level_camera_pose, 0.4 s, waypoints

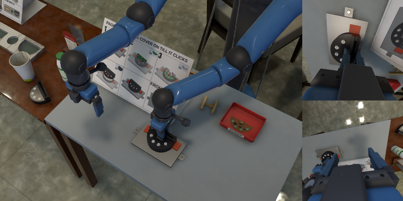R -246 954 635, 0 100 0, -82 0 57, 94. L 12 1140 627, 0 100 0, 57 0 82, 20. Camera 1995, -2 83 56, 100 3 0
R439739409500600500418500557094 L503785407500600500557500582020

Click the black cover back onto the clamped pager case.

L503785407500600500557500582000
